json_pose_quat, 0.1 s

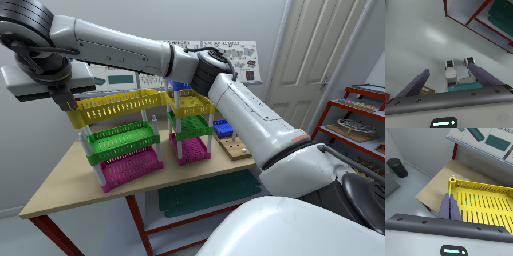R 638 -142 367, 68 -12 -72, -17 -99 1, 3. L 281 117 232, 0 0 -100, 0 -100 0, 128. Base. Head -51 30. Camera 128 -70 529, 55 -67 -50, -77 -63 0
{"right": {"position": [0.638, -0.142, 0.367], "rotation": [0.035, 0.924, -0.078, 0.374], "gripper": 0.003}, "left": {"position": [0.281, 0.117, 0.232], "rotation": [0.000, -1.000, 0.000, 0.000], "gripper": 0.128}, "base": [0.000, 0.000, 0.000], "head": [-0.884, 0.523]}

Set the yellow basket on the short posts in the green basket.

{"right": {"position": [0.690, -0.153, 0.371], "rotation": [0.052, 0.907, -0.102, 0.406], "gripper": 0.000}}
